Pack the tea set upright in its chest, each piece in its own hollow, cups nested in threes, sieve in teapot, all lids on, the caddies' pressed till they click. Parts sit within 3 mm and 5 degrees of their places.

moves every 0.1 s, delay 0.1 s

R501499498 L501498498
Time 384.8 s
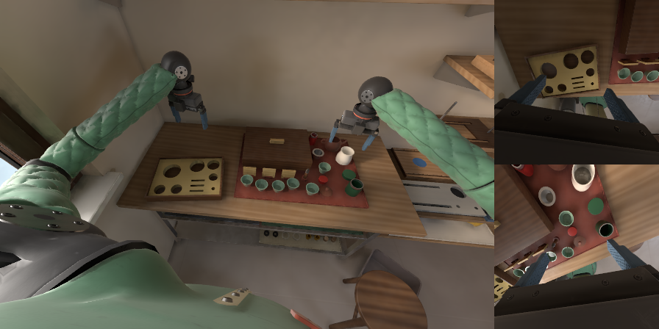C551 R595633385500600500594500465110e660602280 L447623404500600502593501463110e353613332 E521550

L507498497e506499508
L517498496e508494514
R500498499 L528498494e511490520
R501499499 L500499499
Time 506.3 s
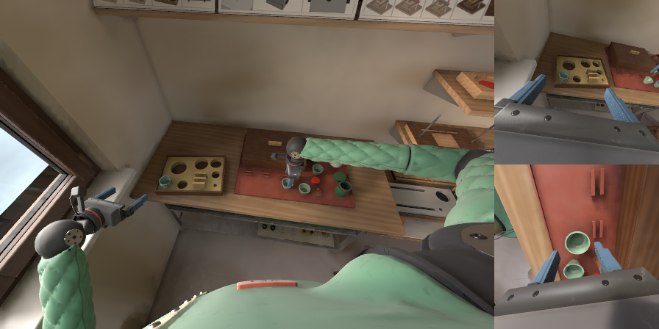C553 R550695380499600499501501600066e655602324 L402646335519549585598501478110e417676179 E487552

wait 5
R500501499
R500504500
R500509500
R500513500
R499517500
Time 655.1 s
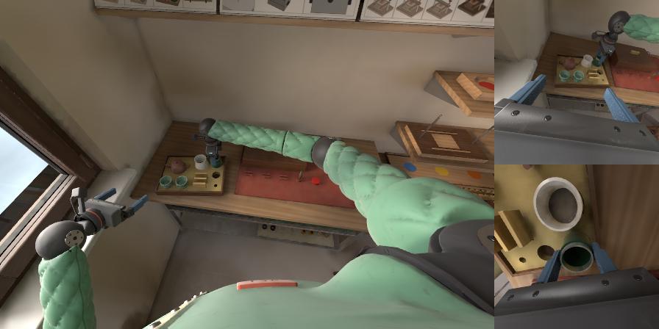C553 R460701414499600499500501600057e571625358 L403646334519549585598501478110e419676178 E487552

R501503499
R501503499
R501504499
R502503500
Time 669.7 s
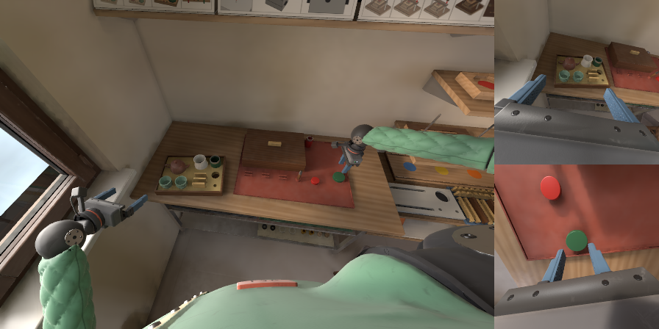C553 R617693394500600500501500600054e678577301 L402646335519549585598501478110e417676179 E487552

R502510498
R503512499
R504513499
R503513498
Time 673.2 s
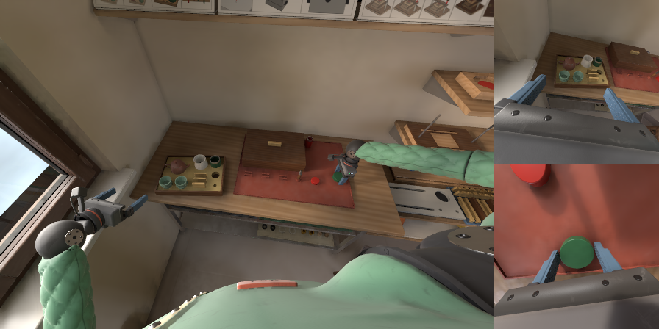C553 R619714393499600500500500600066e673588304 L402646335519549585598501478110e417676179 E487552

hold
R499498499500500500495
hold
R499498499501500500495
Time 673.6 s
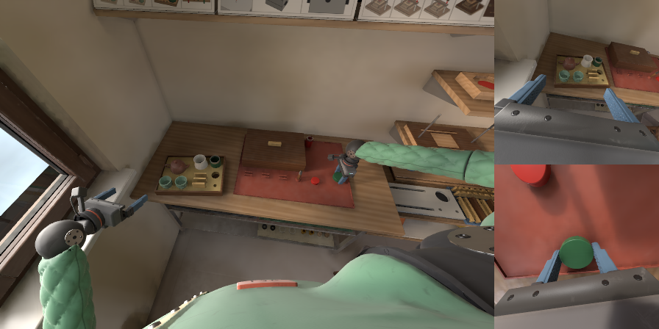C553 R619714393499600499500501600057e673588304 L402646335519549585598501478110e417676179 E487552

hold
hold
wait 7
R500497499
R500495499
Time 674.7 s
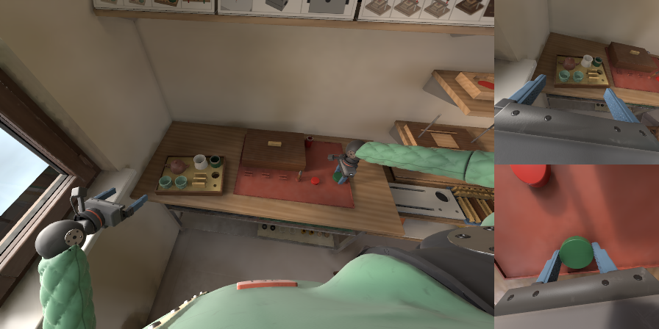C553 R619714393499600500500500600057e674588304 L402646335519549585598501478110e417676179 E487552

R500493499
R499492499
R499492499
R499493499
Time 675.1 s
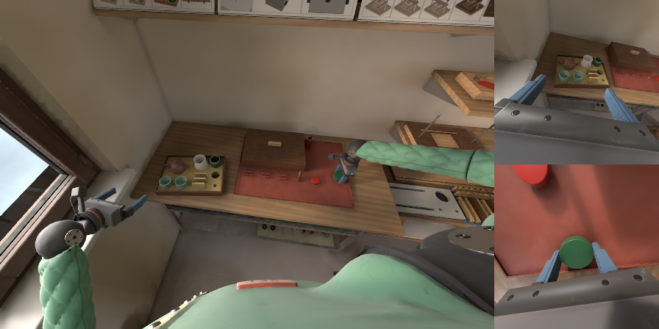C553 R619712393499600500500500600057e674587303 L402646335519549585598501478110e417676179 E487552

hold
hold
hold
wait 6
R499496499
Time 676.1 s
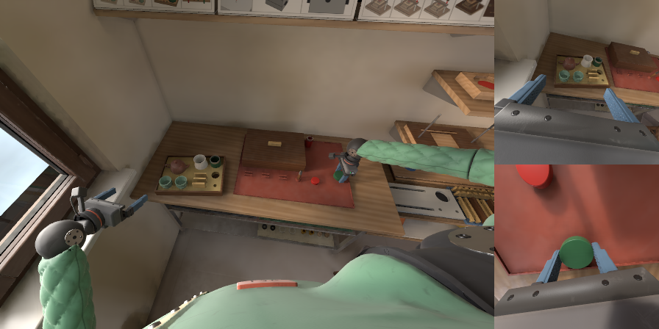C553 R619711393499600500500500600057e674586303 L402646335519549585598501478110e417676179 E487552

R499492499
R499485499
R499478500
R498471500
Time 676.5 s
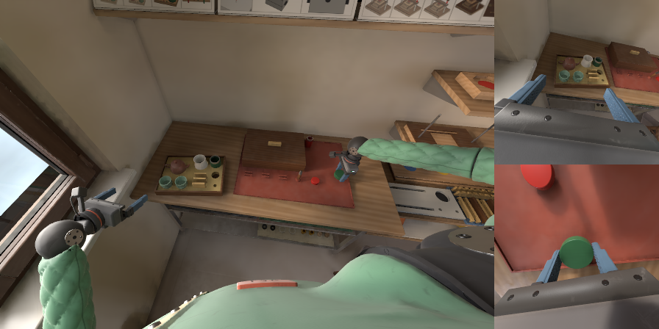C553 R619706393499600500500500600057e675584302 L402646335519549585598501478110e417676179 E487552

R496465501
R489463501
R481464501
R471473502e495500510
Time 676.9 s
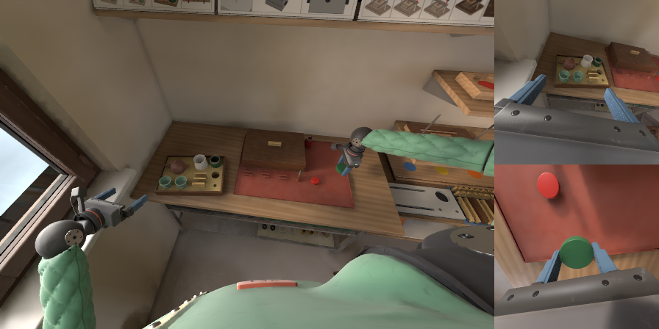C553 R615692394499600500500500600057e677578301 L402646335519549585598501478110e416676179 E487552

R463482504
R458490503
R457495502
R457497503
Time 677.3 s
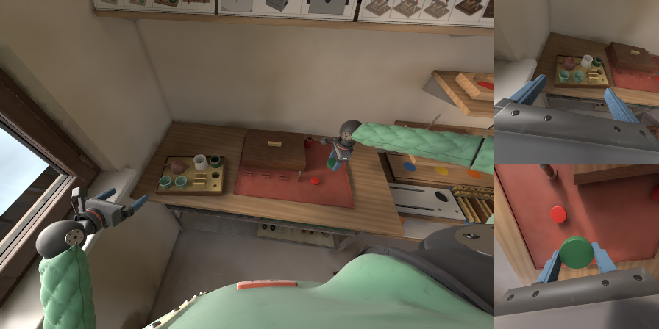C553 R599688396499600500501500600057e674583307 L402647335519549585598501478110e417676179 E487552

R457497504
R458497504
R459498503
R459499503e479519523
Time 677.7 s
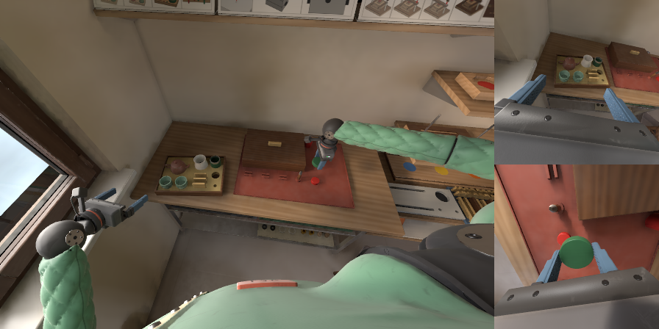C553 R583688398499600500500500600057e667591314 L402647335519549585598501478110e417676178 E487552

R457499504
R457498505500500499500
R457498505
R457499504
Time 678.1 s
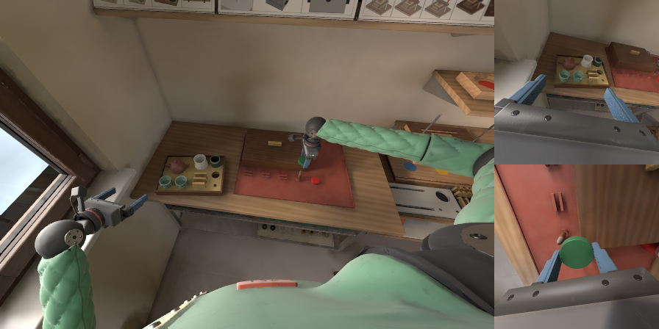C553 R568687400500600500501500600057e661596321 L402646335519549585598501478110e417676179 E487552

R457500504
R456499504
R457499504
R457498504
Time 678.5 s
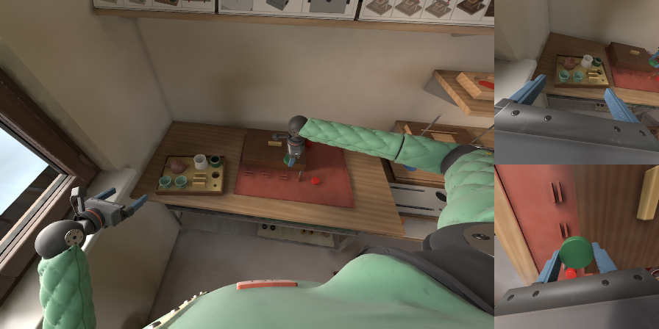C553 R551687402500600500501500600057e650604329 L402646334519549585598501478110e417676178 E487552

R457498504
R458498504500500500500e468512521
R457498503
R457497503
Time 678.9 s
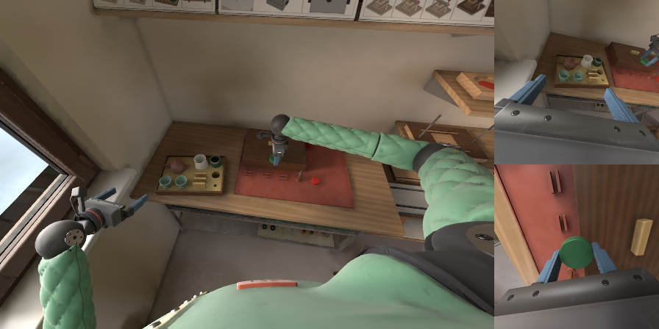C553 R531688405500600500501500600057e636611339 L402646334519549585598501478110e418676178 E487552

R457498503
R456498503
R457499503
R458499504
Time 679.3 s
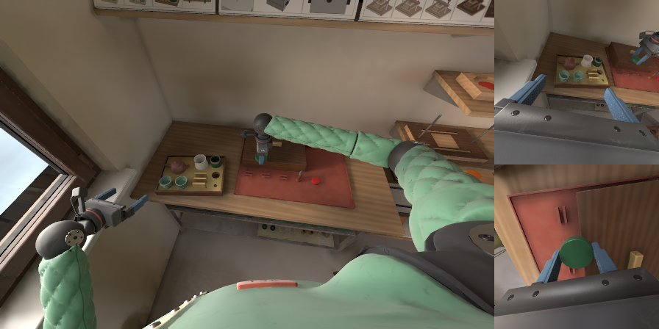C553 R516688406500600500500500600057e626615344 L403646334519549585598501478110e418676178 E487552

R457498504
R457498503
R458498502
R458498503500500500500e459504516
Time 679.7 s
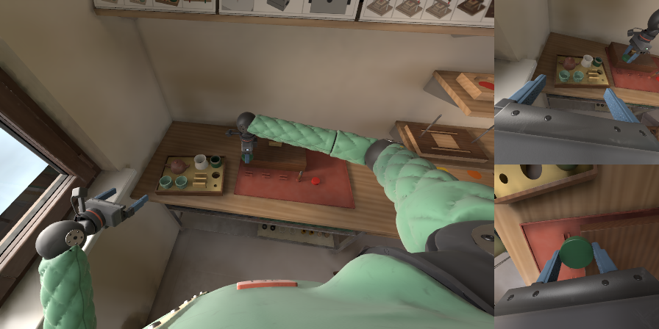C553 R497688408500600500501500600057e608620351 L403646334519549585598501478110e418676178 E487552

R459498504
R457498505
R458499505
R458498504
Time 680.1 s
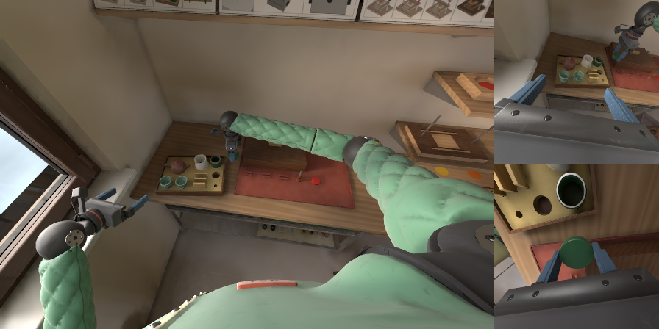C553 R480688411500600499501501600057e592622356 L403647334519549585598501478110e419676178 E487552

R458499503
R462501503
R467504503
R477509503
